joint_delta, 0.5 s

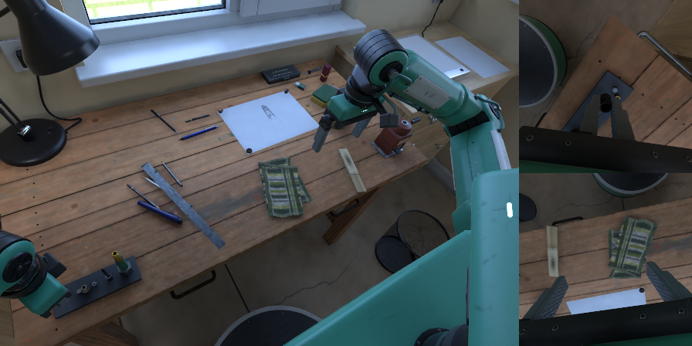R joints 84 52 -58 124 -76 115 -105, 441 -237 229, 0 0 -100, 0 100 0, 110. L joints 71 82 -72 128 88 -91 -18, 419 397 70, 0 0 -100, 89 46 0, 16. Torso joints 483. Base. Camera 158 205 699, 46 -39 -80, -48 -87 14

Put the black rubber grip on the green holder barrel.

L551463549504561419397495 B500500500
